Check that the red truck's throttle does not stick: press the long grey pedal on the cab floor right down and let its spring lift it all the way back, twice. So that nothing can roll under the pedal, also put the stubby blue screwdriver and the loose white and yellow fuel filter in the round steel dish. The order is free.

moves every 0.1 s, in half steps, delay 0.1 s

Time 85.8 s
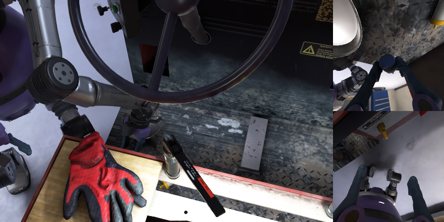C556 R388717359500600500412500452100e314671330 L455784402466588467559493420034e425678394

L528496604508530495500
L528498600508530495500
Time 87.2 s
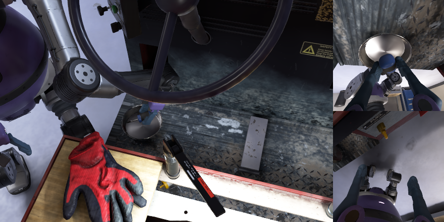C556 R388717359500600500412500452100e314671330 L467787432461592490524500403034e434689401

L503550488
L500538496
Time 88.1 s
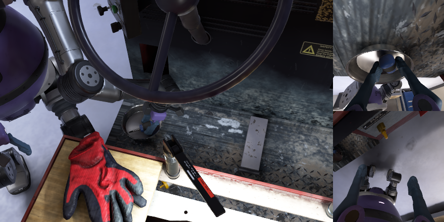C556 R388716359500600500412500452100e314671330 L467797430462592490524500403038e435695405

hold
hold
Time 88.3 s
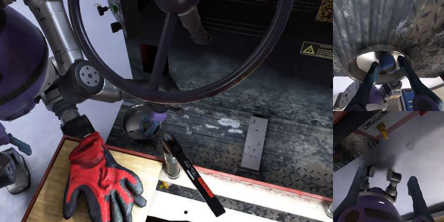C556 R388717359500600500412500452100e314671330 L467797430462592490524500403045e435695405

L502480498
L503444492500498500500
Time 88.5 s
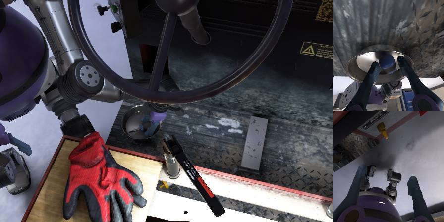C556 R388717359500600500412500452100e314671330 L467797430462592490524500403045e435695405

L511432467500494498500
L523448432502488496500
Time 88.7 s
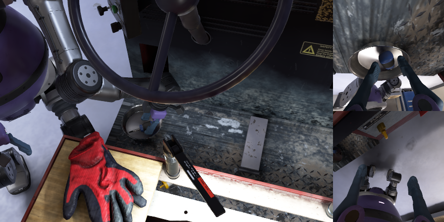C556 R388717359500600500412500452100e314671330 L468791430462592490525500403045e434691403

L533472406504484496500
L536494394502482496500
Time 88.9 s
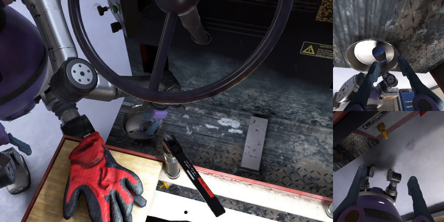C556 R388716359500600500412500452100e314671330 L470785423464593489529500404045e433686399

L536504390502482496500
L538502391502480494500
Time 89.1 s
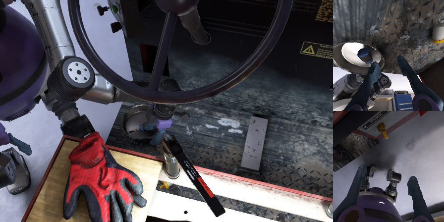C556 R388717359500600500412500452100e314671330 L474784411466593488535500406045e433684398

L538498395500480494500
L537498405500482494500
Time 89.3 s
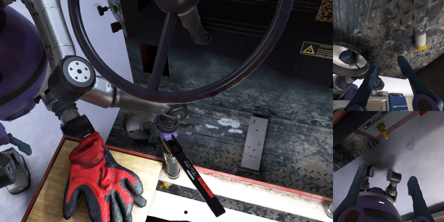C556 R388717359500600500412500452100e314671330 L478785399469594487542501409045e433683398

L533498414500484494500
L528498426500486496500
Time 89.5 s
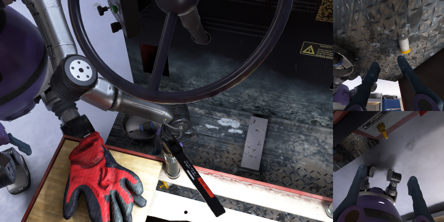C556 R388716359500600500412500452100e314671330 L483784388471595485548501412045e435683399

L520498449500490498500
L510500479
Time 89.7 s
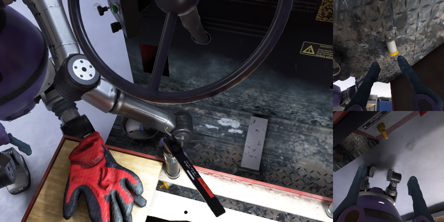C556 R388716359500600500412500452100e314671330 L486784380473595484552501415045e437684400

L500500496498498498500
hold
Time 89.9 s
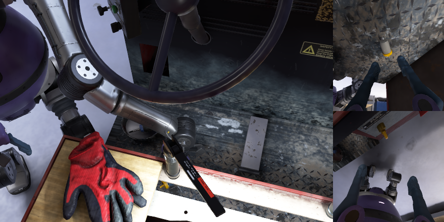C556 R388717359500600500412500452100e314671330 L487784377474595484554501416045e438684401

L500500500
L502516502500500500512
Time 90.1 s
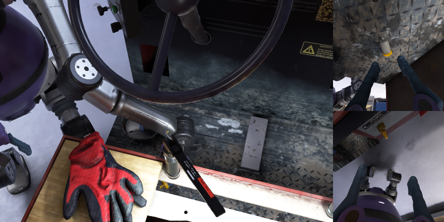C556 R388717359500600500412500452100e314671330 L487784377475595483555500416045e438684400

L502540504
L500556504
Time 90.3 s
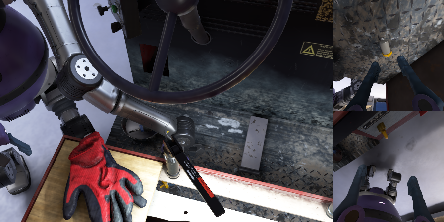C556 R388716359500600500412500452100e314671330 L487785377475595483554500416045e438685401

L500558504
L502550504
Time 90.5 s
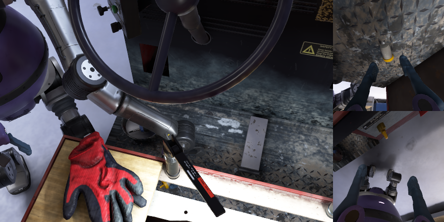C556 R388717359500600500412500452100e314671330 L487791377474595483554500416057e440689404

L502540502500498500500
L500528500
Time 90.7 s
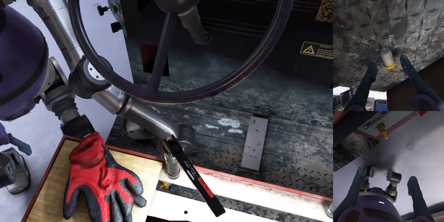C556 R388716359500600500412500452100e314671330 L487797378474595484554500416057e443694408

hold
hold
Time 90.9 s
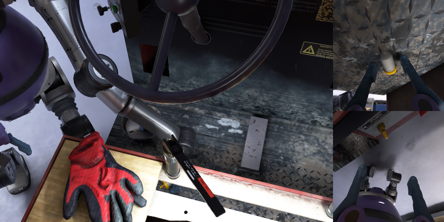C556 R388716359500600500412500452100e314671330 L487800378474595484555500417057e444697411

hold
hold
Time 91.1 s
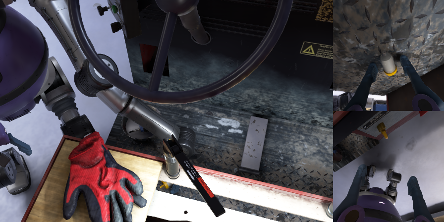C556 R388717359500600500412500452100e314671330 L487801378475595483555500417057e444697411

L500500500500500500460
L500500500500500500460
